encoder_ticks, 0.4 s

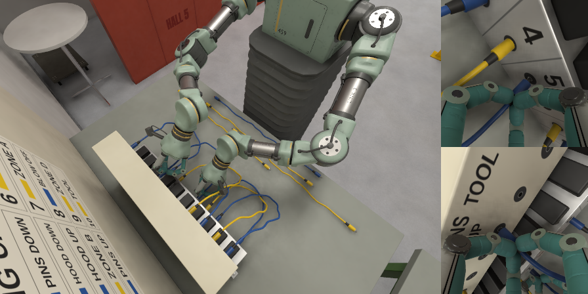R joints 71 4 -67 67 58 -93 -96, 722 2 189, 64 0 -77, -77 0 -64, 3, tips 0 -6 129, 10 5 133, -10 4 133. L joints 66 22 -89 82 51 -75 -84, 669 102 54, 64 0 -77, 77 0 64, 3, tips 0 7 129, 11 -4 133, -10 -3 133. Torso joints 466. Base. Camera 762 331 839, -31 -36 -88, -71 70 -3
2854,2091,1290,2805,2710,985,958,3,0,-6,129,10,5,133,-10,4,133,2803,2302,1031,2983,2626,1198,1093,3,0,7,129,11,-4,133,-10,-3,133,466,0,0,2048

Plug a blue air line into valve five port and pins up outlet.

2856,2088,1290,2795,2707,993,952,0,0,-6,129,1,1,126,0,0,126,2807,2299,1033,2968,2630,1208,1079,0,0,6,129,0,0,125,2,1,125,466,0,0,2048
